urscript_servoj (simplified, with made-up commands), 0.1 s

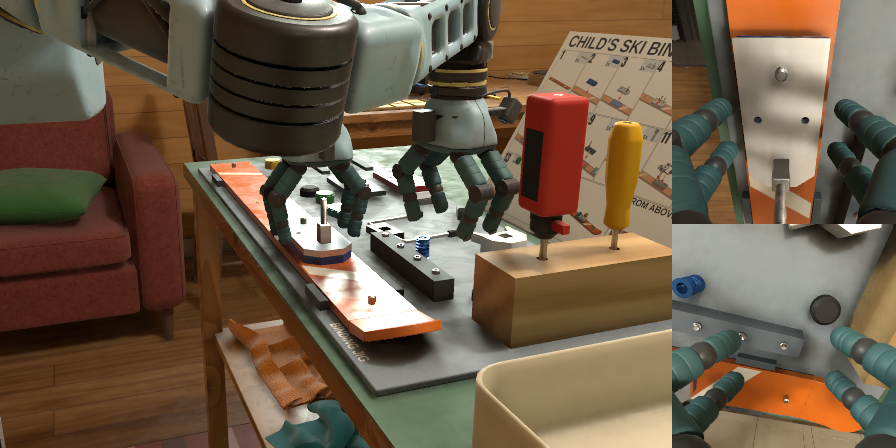R joints 61 59 -61 108 -104 98 -61, 458 -296 908, 0 0 -100, 26 -97 0, 58, tips 19 -35 120, 19 39 124, -19 39 124, -19 -38 124. L joints 80 -4 -95 87 -100 84 92, 356 -141 868, -1 0 -100, 100 0 -1, 72, tips 19 44 131, 19 -45 131, -19 -45 131, -19 43 131. Torso joints 680. Base. Camera 89 -955 1140, 32 90 -30, 94 -34 0
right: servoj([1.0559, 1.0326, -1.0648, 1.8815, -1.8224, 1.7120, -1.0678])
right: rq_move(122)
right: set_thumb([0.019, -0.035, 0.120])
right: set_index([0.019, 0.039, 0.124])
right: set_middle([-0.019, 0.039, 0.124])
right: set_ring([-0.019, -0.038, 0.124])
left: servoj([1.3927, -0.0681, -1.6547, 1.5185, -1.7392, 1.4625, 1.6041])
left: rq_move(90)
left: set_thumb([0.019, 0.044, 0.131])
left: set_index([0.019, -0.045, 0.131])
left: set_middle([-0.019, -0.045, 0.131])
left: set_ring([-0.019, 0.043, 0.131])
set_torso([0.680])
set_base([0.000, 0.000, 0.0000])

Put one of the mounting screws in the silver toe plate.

right: servoj([1.0444, 1.0304, -1.0721, 1.8743, -1.8343, 1.6953, -1.0721])
right: rq_move(171)
right: set_thumb([0.019, -0.025, 0.110])
right: set_index([0.019, 0.026, 0.111])
right: set_middle([-0.019, 0.026, 0.111])
right: set_ring([-0.019, -0.026, 0.111])
left: servoj([1.4231, -0.0635, -1.6193, 1.5366, -1.7107, 1.4981, 1.6096])
left: rq_move(95)
left: set_thumb([0.019, 0.043, 0.131])
left: set_index([0.019, -0.043, 0.131])
left: set_middle([-0.019, -0.043, 0.131])
left: set_ring([-0.019, 0.044, 0.131])
set_base([0.000, 0.000, 0.0002])
